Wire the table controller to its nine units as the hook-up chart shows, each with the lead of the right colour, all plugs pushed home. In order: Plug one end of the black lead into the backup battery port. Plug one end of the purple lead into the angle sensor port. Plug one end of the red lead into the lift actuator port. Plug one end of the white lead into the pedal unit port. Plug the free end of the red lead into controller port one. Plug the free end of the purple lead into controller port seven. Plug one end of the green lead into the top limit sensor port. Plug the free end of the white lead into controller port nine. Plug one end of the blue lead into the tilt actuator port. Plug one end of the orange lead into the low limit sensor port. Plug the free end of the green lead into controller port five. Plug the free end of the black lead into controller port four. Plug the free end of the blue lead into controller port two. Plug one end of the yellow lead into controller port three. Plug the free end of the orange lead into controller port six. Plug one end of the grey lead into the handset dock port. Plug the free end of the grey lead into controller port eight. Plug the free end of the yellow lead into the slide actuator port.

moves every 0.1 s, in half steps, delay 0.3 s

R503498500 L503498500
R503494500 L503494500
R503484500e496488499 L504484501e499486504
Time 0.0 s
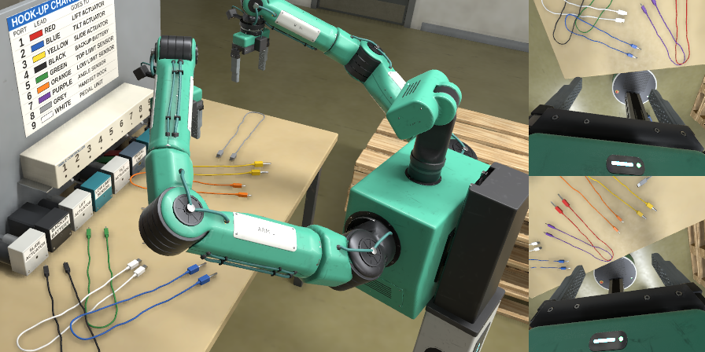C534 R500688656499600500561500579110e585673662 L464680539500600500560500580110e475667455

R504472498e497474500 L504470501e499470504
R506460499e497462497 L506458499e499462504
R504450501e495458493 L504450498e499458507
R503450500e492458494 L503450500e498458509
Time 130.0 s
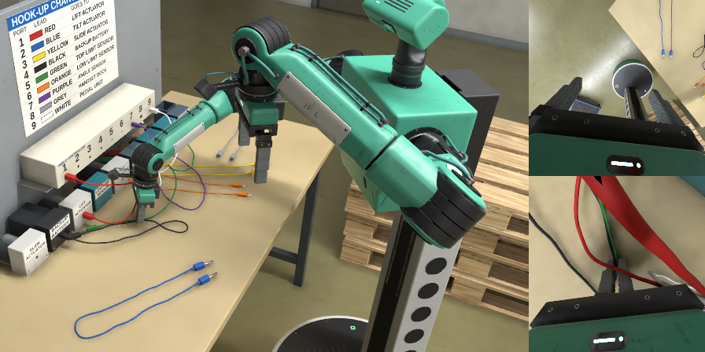C534 R426793611486599495468500595006e493717683 L505646474500600500473500596110e578633433

R546486473500518500500e498500496
R547492471501522498500
R547496471500522497500
R547498471500520497500
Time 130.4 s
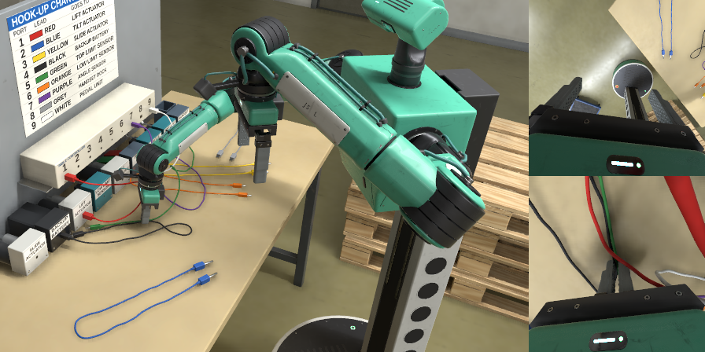C534 R432791608486599496474500597006e494717684 L505646474500600500473500596110e578632433

R545498470501520498500
R548498470501520498500
R548500470498522499500
R545502470498520499500
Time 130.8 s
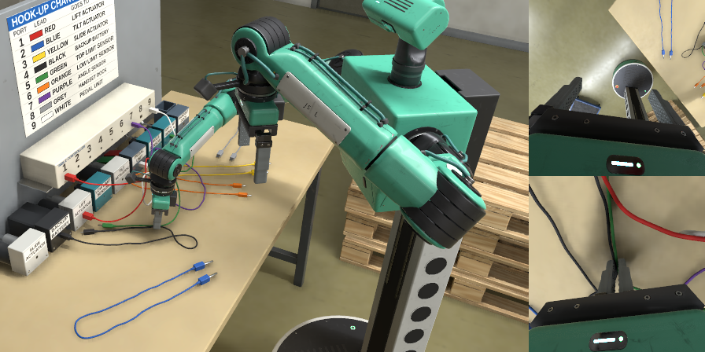C534 R441790602487599498488500599006e494719683 L505646474500600500473500596110e578632433

R542502470500518497500
R536502475501512498500
R524502483500506500500
R515500491
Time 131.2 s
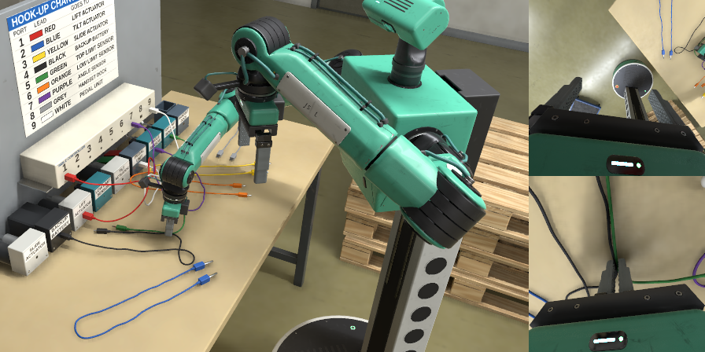C534 R451791595488599500504501600006e495723680 L505646474500600500473500596110e578632433

hold
R502498501
hold
hold
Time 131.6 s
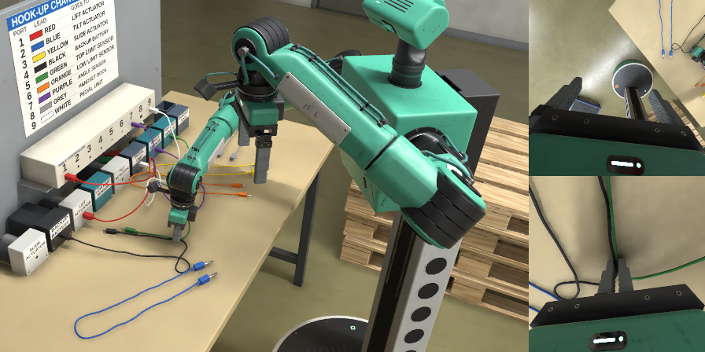C534 R457791590489599501510501599006e495725677 L505646474500600500473500596110e578632433

hold
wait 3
R515502504
R526506509e504498508
R528506510
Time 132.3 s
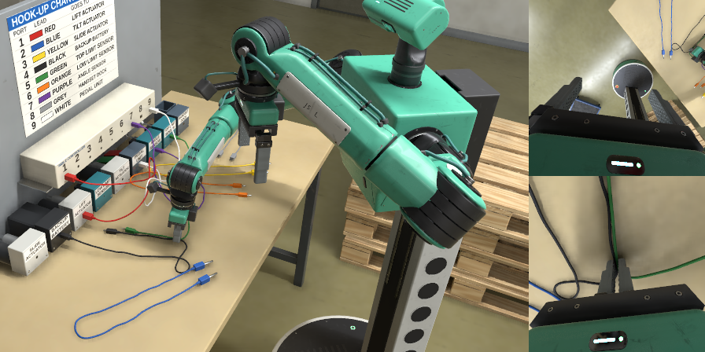C534 R457791590489599501510501599006e495725677 L505646474500600500473500596110e578632433

R522504508500500500523
R513504506
hold
hold
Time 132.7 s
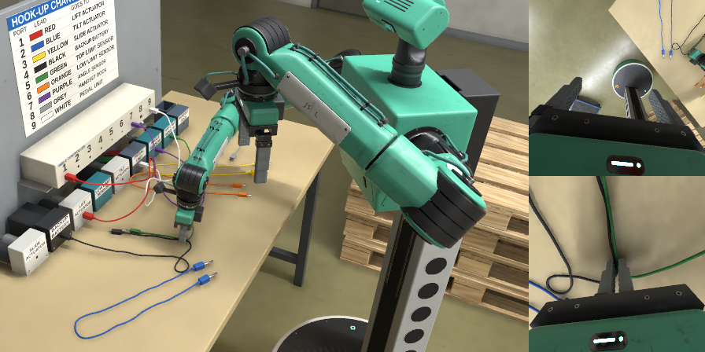C534 R461793592489599500510501599011e496725679 L505646474500600500473500596110e578632433

R502494501
R502478501
R500458500
R503434497
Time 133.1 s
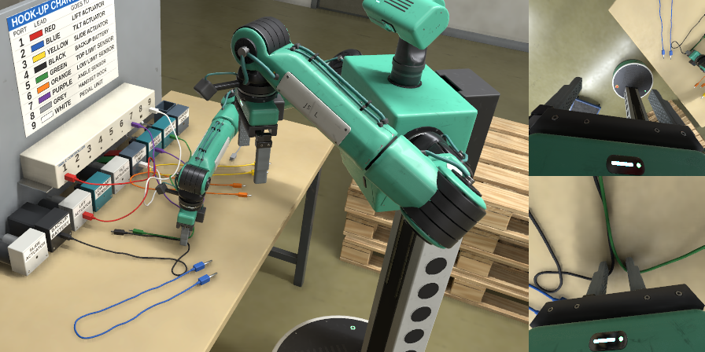C534 R462793592489599501510500599029e497726680 L505646474500600500473500596110e578632433

R506420492
R507424488
R510442485
R506466489
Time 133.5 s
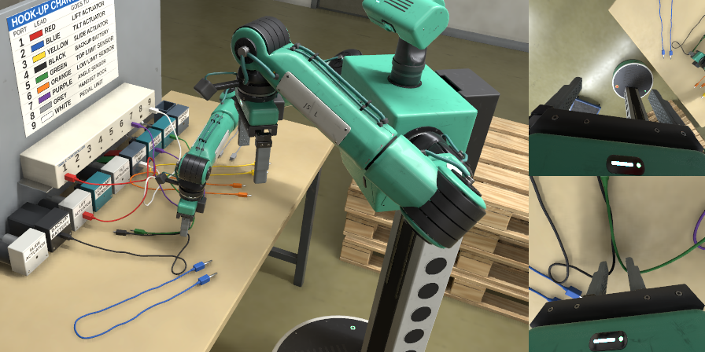C534 R462782592488599501510501599029e495723681 L505646474500600500473500596110e578632433

hold
R502498501
hold
R502500501500500500510
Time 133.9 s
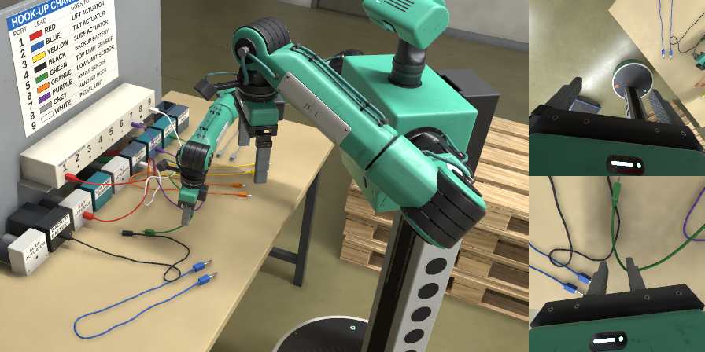C534 R464772589489599501510500599029e492720679 L505646474500600500473500596110e578632433

R500510503e498498499
R498526506e502502501
R494540511
R493550512
R489554514
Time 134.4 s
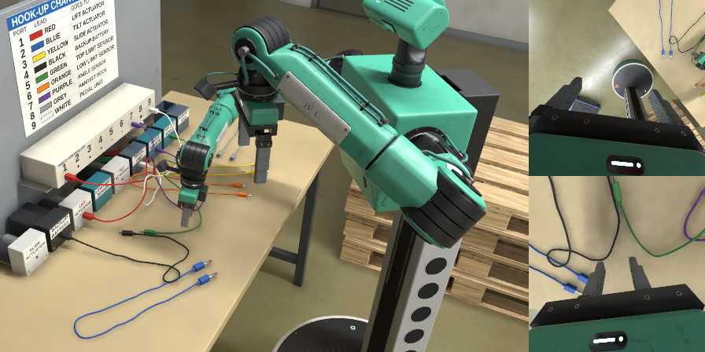C534 R464773589489599501510500599039e492719679 L505646474500600500473500596110e578632433

R484550513
R471536510
R455518507
R459490506
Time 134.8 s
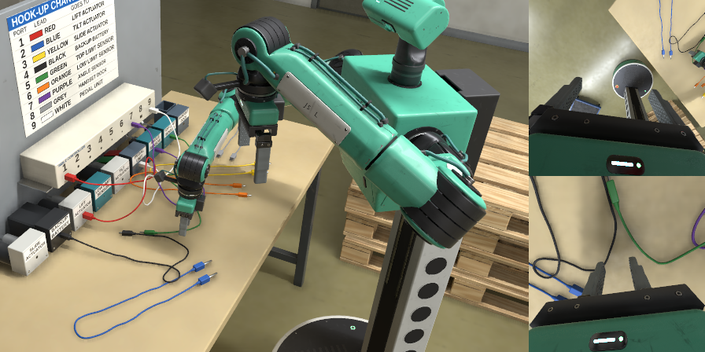C534 R461783591489599501510500599039e495722680 L505646474500600500473500596110e578632433

R476462504
R489446504
R495440503e485472503
R497444500
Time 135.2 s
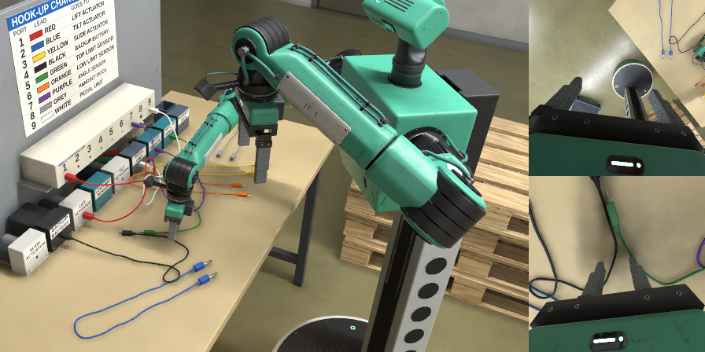C534 R452787593489599501510500599039e494722679 L504646474500600500473500596110e578632433

R497452500
R500468500
R502486501
hold
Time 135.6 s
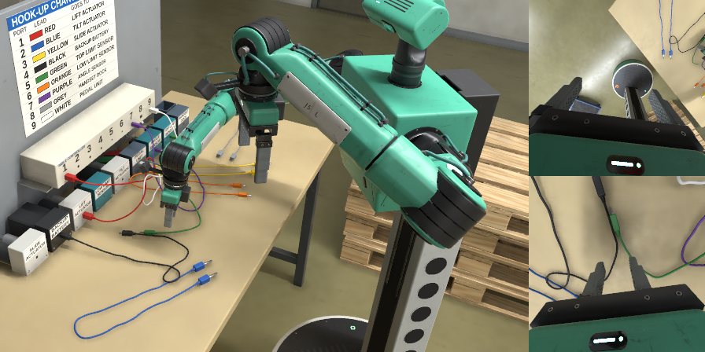C534 R451776593489599501510501599039e492718680 L505646474500600500473500596110e578633433

hold
hold
hold
R505498497500488500492
R509498492500474503500
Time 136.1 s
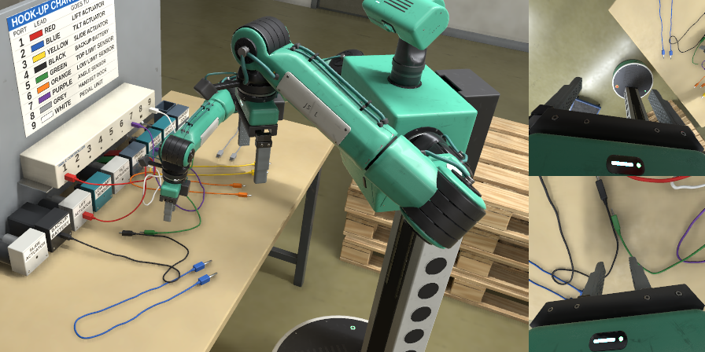C534 R451772593489599501510500599039e491716680 L505646474500600500473500596110e578632433

R513498487500460503500
R515498484500448503500
R515498484499440504500
R514500486497436503500
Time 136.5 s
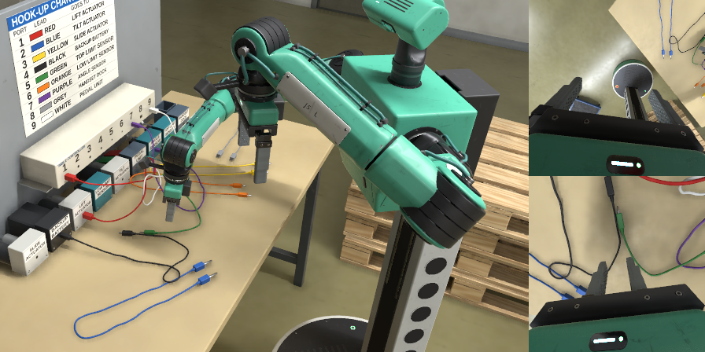C534 R452772592488599499496500600031e491716680 L505646474500600500473500596110e578632433

R514498486497436503500e496486505
R515498484497436503500e495484503
R517500485497436503500e496488502
R517500485497436503500
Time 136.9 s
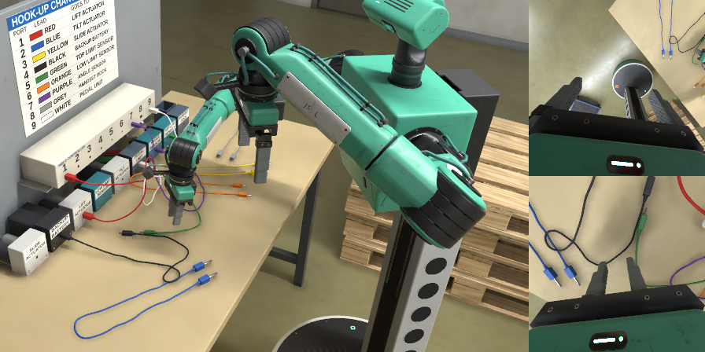C534 R455772588487599493452500587031e491715681 L505646474500600500473500596110e578633433

R515498484496436502500
R515498484496436502500
R515500484496438502500
R515500484496436502500
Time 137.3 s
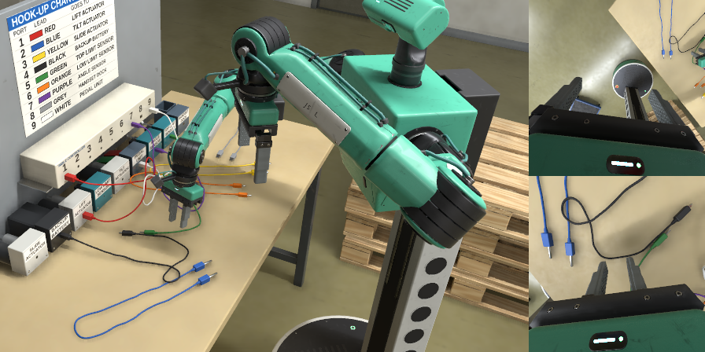C534 R459772584491598484412500548031e490711682 L505646474500600500473500596110e578632433

R515500484497436500500
R515500484496436499500
R514502486496436499500e488492483
R514502486496436499500
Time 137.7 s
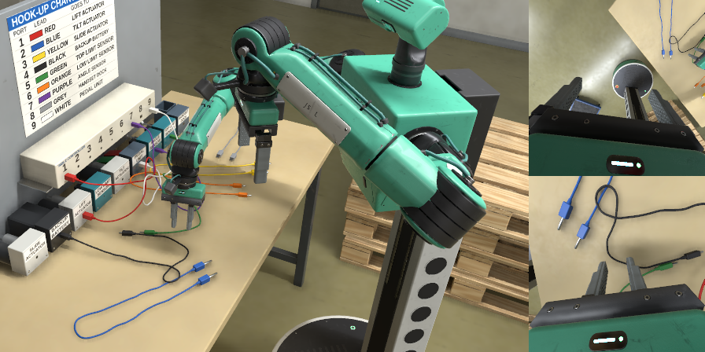C534 R462772580499598479400499501031e489710681 L505646474500600500473500596110e578632433

R514502486496436499500
R517504485496436499500
R516504487497436497500
R515504484497434497500
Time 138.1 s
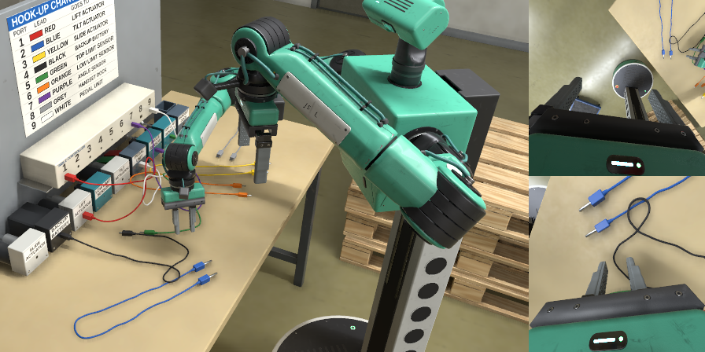C534 R464773577509597478409499459031e487709678 L505646474500600500473500596110e578632433

R514504486497436497500
R514506486500436497500e484496456
R514506486500436497500e484494453
R514506486498436496500e487498453
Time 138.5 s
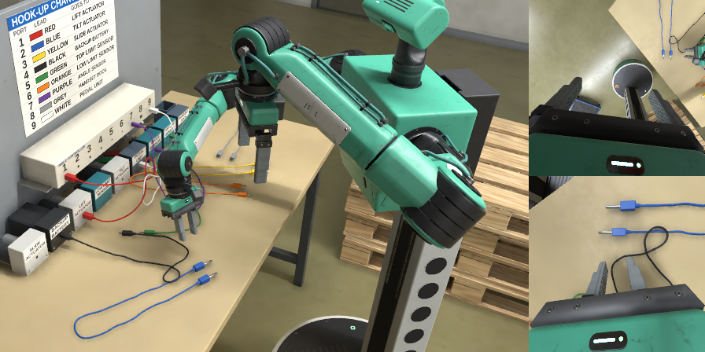C534 R467774573521596484440499420031e484709672 L505646474500600500473500596110e578632433

R516506487498436496500e489502450
R514508489500436497500e489498447
R513508487500436497500
R513510487500436497500
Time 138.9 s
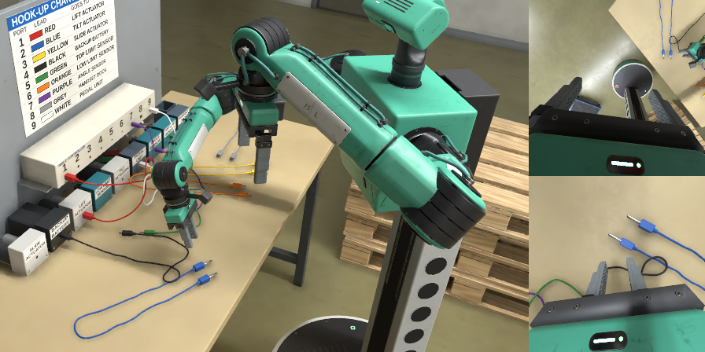C534 R471776569529596497491500400031e481709660 L505646474500600500473500596110e578632433

R513510487501440498500
R513512487501448498500
R513512487501462498500
R513512490501478498500
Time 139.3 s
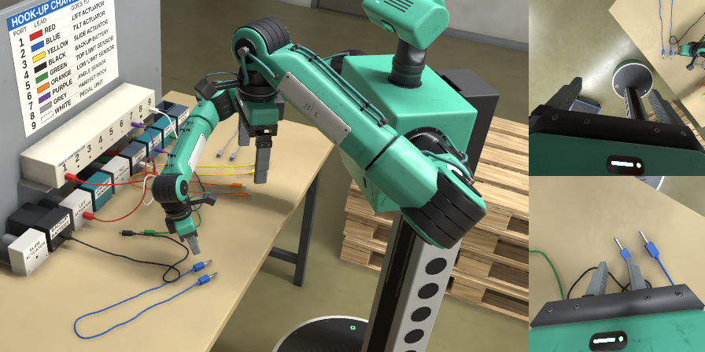C534 R473779566529595512539500408031e479709649 L505646474500600500473500596110e578632433

R508506496500490500500
hold
R502498501500500500500
hold
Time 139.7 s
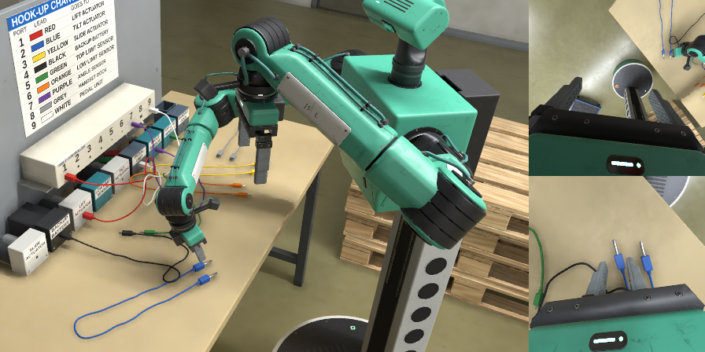C534 R476782564527594519557500418031e479709643 L505646474500600500473500596110e578632433

R502500501
R500512500500496500500
R500526497500490500500
R500536497500486500500
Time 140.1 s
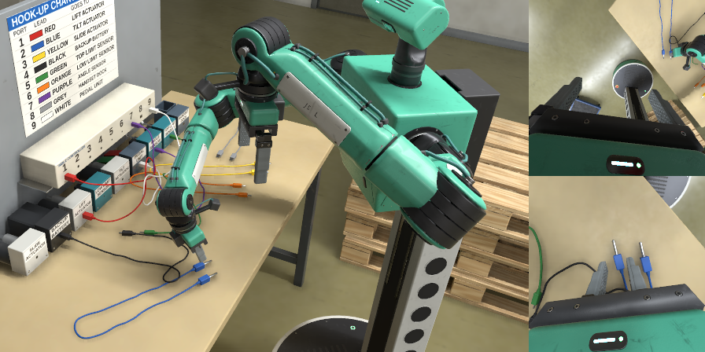C534 R476782563527594519557500418031e479709642 L505646474500600500473500596110e578632433

R500538497500486500500
R500530500499492502500e503508484
R502518501
R500508503
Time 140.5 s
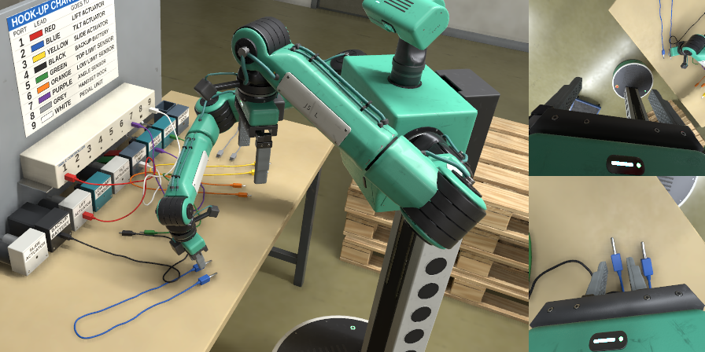C534 R475789562526594522564500423031e480713639 L505646474500600500473500596110e578632433

hold
hold
R502498501500500500468
hold
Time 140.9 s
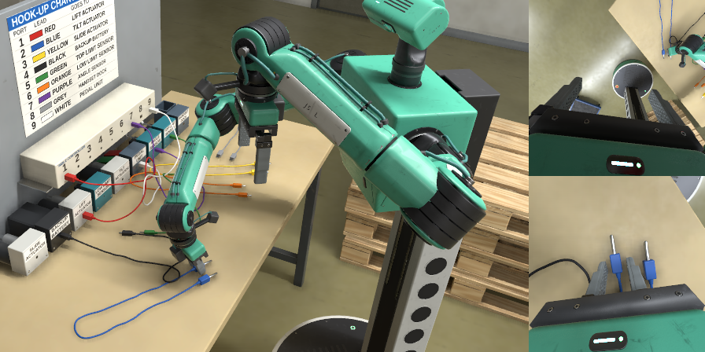C534 R475792562525594521565500424031e480713638 L505646474500600500473500596110e578632433

hold
hold
R502496504
R502480504
R502460501
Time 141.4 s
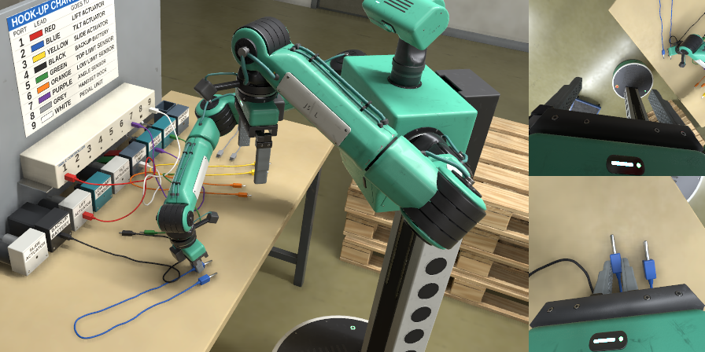C534 R475792562525594522565500424015e480713638 L505646474500600500473500596110e578632433

R502448501
R502448501
R500466503
hold
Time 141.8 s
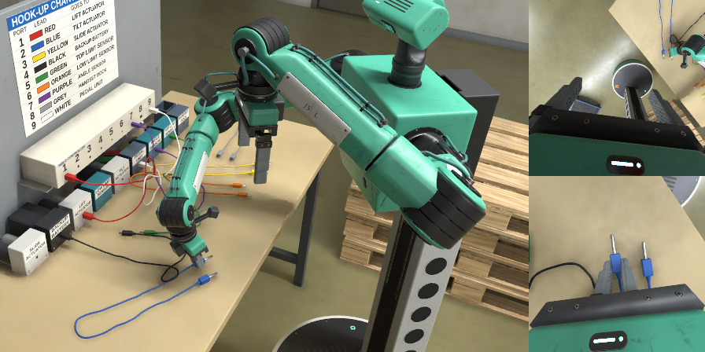C534 R475786562525594521565500424015e479711639 L505646474500600500473500596110e578632433

hold
hold
hold
hold
hold
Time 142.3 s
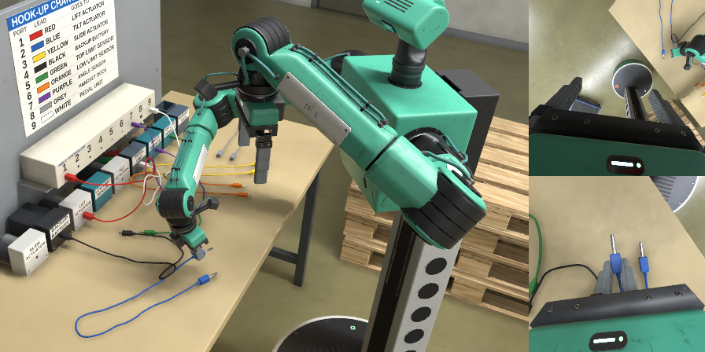C534 R475781562525594522565500424015e478708640 L505646474500600500473500596110e578632433

R502498504
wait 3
R515496517500510500500
R526494532500522500500
R529494537498536499500
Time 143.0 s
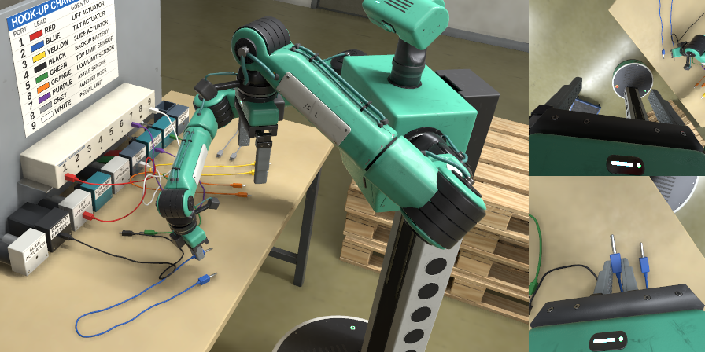C534 R475781563525594522565500424015e478708640 L505646474500600500473500596110e578632433

R529494537498550499500e507506560
R526496534500556500500
R524494530500558500500
R521494528500558500500
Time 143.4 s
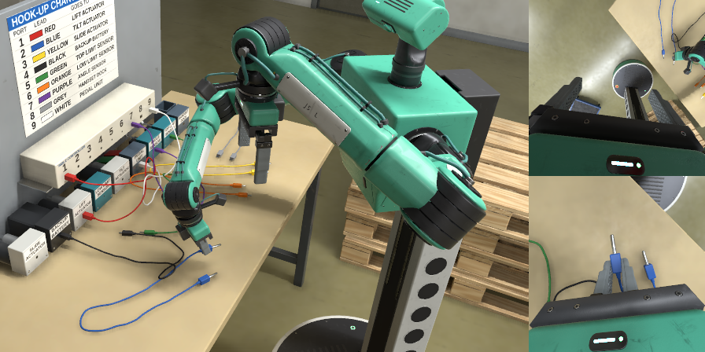C534 R480780569529594515547500412015e479709649 L505646474500600500473500596110e578632433

R520494529501558498500
R517492530500558497500
R517492530498560499500
R517492530500560500500e523496563
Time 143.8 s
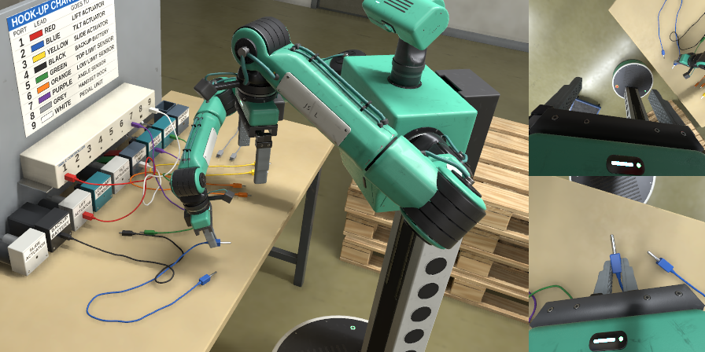C534 R485779575533595501504500400015e482711663 L505646474500600500473500596110e578633433

R516490531500558500500
R514488530500558500500
R512490530500558500500
R512488530500558500500
